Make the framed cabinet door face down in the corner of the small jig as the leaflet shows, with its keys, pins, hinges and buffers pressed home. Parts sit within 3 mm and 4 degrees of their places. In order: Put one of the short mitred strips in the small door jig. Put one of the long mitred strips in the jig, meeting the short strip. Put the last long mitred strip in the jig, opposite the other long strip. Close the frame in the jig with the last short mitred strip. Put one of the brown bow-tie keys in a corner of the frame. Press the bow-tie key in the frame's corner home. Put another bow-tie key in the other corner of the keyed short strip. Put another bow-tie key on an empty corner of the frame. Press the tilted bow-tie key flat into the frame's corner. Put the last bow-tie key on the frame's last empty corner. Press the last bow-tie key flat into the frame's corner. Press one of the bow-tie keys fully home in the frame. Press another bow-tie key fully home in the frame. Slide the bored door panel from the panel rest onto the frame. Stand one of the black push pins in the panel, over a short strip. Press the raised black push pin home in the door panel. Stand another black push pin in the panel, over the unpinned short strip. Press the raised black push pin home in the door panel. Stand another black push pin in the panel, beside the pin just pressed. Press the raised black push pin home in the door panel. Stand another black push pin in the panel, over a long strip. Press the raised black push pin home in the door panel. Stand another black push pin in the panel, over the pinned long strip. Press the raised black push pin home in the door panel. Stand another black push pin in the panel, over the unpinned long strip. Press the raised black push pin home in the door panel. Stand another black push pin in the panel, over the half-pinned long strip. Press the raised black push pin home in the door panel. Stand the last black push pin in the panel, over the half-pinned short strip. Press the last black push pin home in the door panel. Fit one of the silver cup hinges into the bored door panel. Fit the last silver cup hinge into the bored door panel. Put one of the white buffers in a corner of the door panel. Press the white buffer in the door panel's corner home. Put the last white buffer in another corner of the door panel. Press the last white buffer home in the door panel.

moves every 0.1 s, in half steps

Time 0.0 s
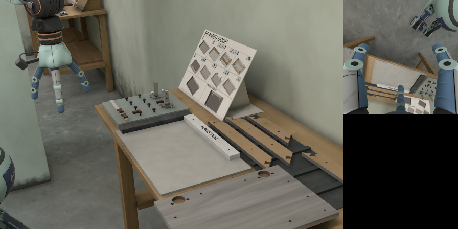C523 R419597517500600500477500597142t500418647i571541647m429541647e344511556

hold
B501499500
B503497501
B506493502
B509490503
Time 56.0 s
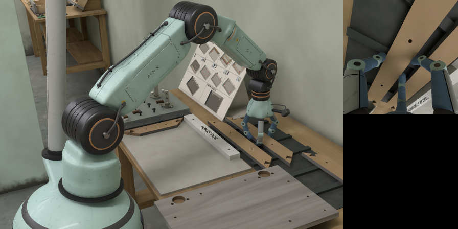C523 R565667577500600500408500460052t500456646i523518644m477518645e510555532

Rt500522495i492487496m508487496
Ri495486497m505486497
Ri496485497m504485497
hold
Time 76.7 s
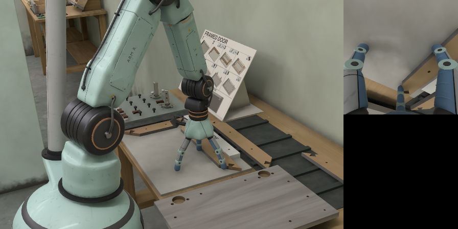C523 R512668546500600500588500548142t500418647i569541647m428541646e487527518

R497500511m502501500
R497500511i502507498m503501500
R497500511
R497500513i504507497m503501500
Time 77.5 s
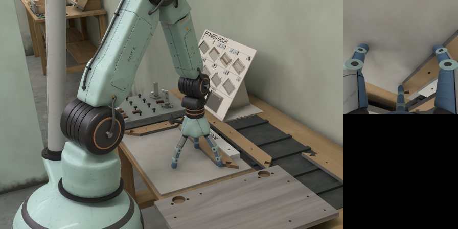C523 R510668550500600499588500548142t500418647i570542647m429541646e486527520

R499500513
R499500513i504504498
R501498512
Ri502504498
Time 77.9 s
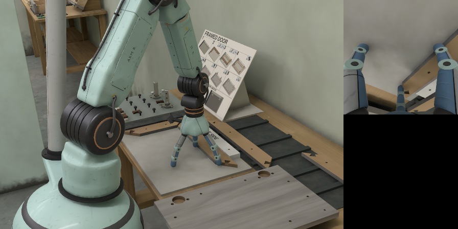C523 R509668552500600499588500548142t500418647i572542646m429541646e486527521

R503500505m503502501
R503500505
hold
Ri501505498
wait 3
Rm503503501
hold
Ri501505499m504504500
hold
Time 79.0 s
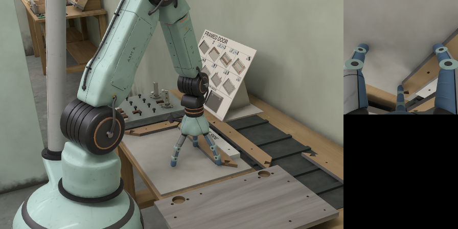C523 R509668552500600499588500548142t500418647i571541646m429540647e486527521

hold
R501500506
hold
R502500508
R502500508
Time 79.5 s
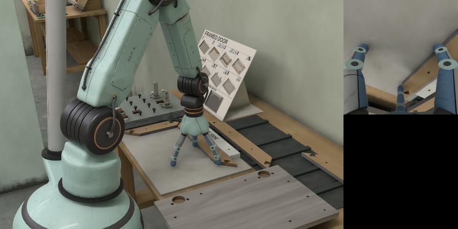C523 R509668552500600500588500548142t500418647i572541647m429540646e486527521

Ri500505499
R501500506m504504501
R500500508
Rm504504501
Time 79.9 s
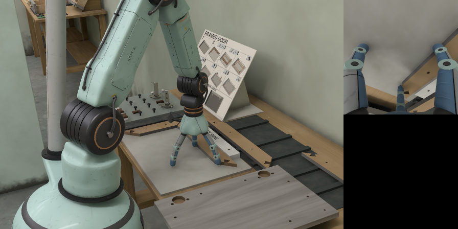C523 R509668553500600500588500547142t500418647i571541647m428541647e486527522

R502500508
R502500508m505504500
R500500500500500500500
R504500499
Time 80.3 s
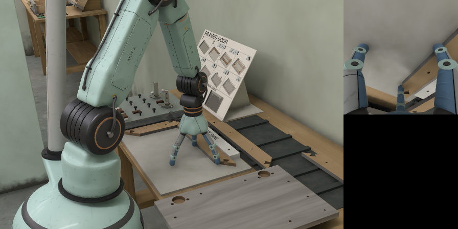C523 R508668553500600500588500547142t500418647i572542646m429542647e485527522

hold
R503500503i499504499
Ri498504499m502503500
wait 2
R505500503
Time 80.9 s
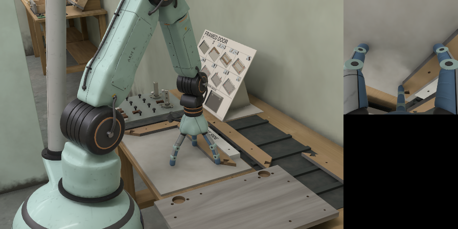C523 R508668553500600499588500547142t500418647i572541646m430541646e486528522

R505500503502498500500i498504500m502503501
Ri498504500
hold
Rm502503500
R503500503i498504500
hold
R501500506
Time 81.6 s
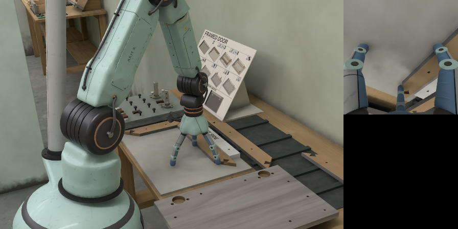C523 R509668553500600500588500548142t500418647i571541646m429541647e486527522

R502500508m502504499
R502500508
R500500508
hold
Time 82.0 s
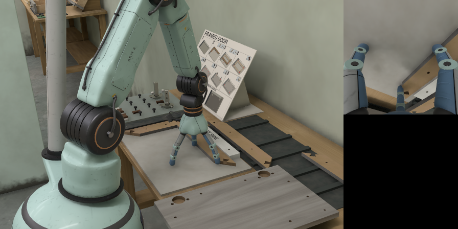C523 R508668554500600500588500548142t500418647i570541647m428541646e486528522

Ri500504499m504504500
R501500506
Rm505504501
Ri501503499
Ri502503499m506504502
hold
Rm507504502
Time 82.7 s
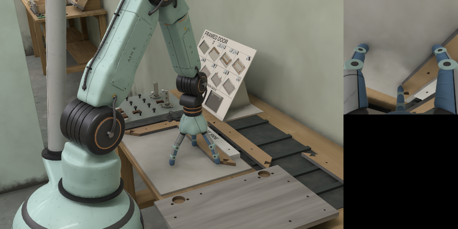C523 R508668555500600500588500547142t500418647i570541647m427541646e485528522

Ri502503499
Ri503503498
Rm507504501
Rm508504501
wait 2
R498492499i503504498
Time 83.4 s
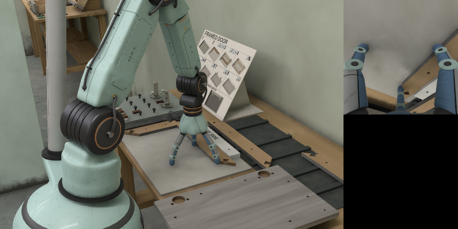C523 R508668554500600500588500547142t500418647i571541646m428541646e485528522

R497484495m508503502
R497476497500496500500
R498470499500494500500i500499500
R500468500500494500500i499497501m498498500
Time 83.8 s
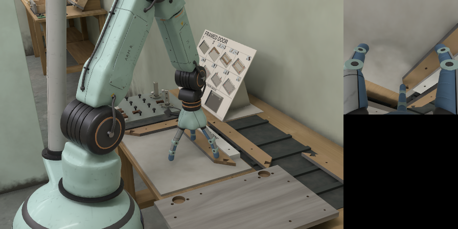C523 R507662554500600500587500550142t500418647i573544645m435544648e482525519

R500470500500494500500i498497501m495497499
R500476502500496500500i498498501m494497499
R500484502i499499501
R502492500
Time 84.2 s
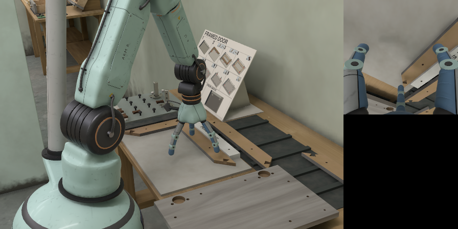C523 R508658554500600500586499552142t500418647i571541646m430541647e480522515

hold
R500500500
hold
R500500500500498500500t500506500i495497500m505497500
R500496502500492500500t500512500i489494500m510494500
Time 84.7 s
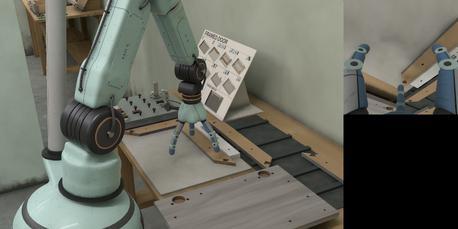C523 R508657554500600500585500553141t500421647i568539647m432539647e479522515

R503492505500486500500t500512500i490494500m509495500
R506488509500478500500t500509499i491495499m509495499
R507484513500470500500t500506500i491495500m509495500
R507482513500468500500t500505500i490494500m509495500
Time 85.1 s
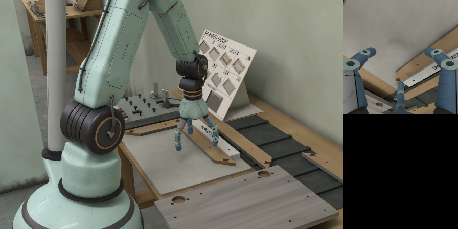C523 R509655556500600500576500565116t500433647i557533647m443533647e479521515

R509482512500468500500t500506500i490494500m510494500
R509484512500466500500t500507500i490494500m509495500
R509484512500468500500t500508500i496498500m508495500
R509486510500468500500t500508500i496498500m504498500
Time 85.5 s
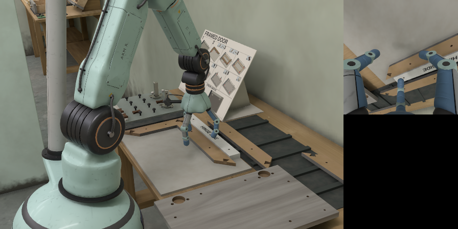C523 R511650559500600500555500584092t500443647i546526647m455526647e478521514

R509486510500468500500t500508500i497498500m503498500
R509488510500468500500t500498500m502499500
R509488510500466500500t500503500i489494499m511494499
R509490510500468500500t500503500i499500500m501500500
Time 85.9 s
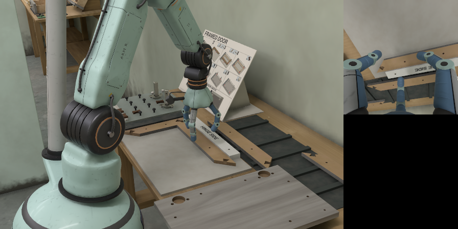C523 R513648561500600500532500595080t500447647i539523646m461523647e478521514

R511492510500468500500
R511492510500468500500t500503500
R511494510500468500500m498501500
R510494508500468500500
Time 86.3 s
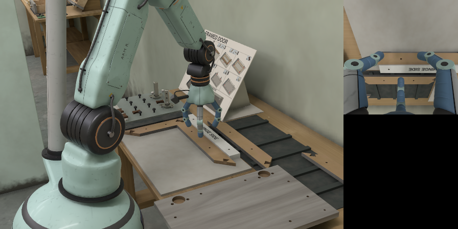C523 R515646563500600500508500600082t500450647i542525647m458525647e478521514

R511494510500468500500
R509494510500468500500
R508496508500468500500
R510496508500468500500
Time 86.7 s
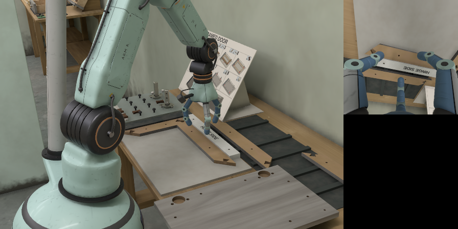C523 R517645565500600500483500599082t500451647i542525647m458525647e479522515

R512496507500468500500
R512496507500468500500
R510498508500468500500
R508498506500468500500
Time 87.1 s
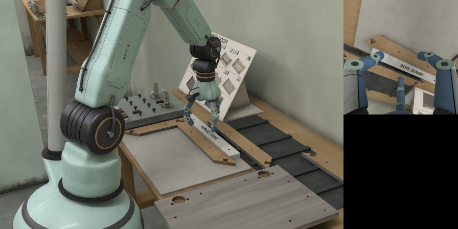C523 R520644566499600500460500591082t500451647i542525647m458525647e480523516

R508498506500468498500
R510498508500468498500
R510498508500468500500
R510498506500470500500
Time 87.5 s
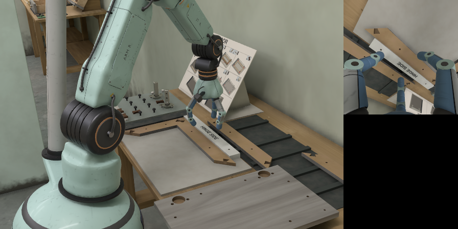C523 R522644568500600500439500579082t500451647i542525647m458525647e481523517

R510498506500474500500
R507498504500482500500
R505500503500488500500
hold
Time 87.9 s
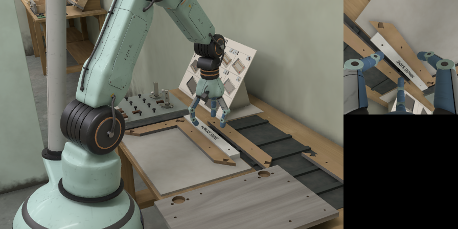C523 R523644569500600500429500570082t500451647i542525647m458525647e482524518

hold
hold
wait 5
R504500499500492500500
R508500500500484500500
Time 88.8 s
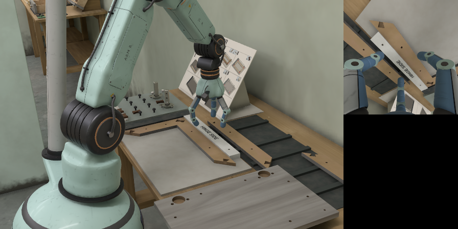C523 R523644569500600500429500570082t500451647i542525647m458525647e482524518

R513502503500478500500
R518504506500472500500
R518506506500468500500
R518508506500466500500
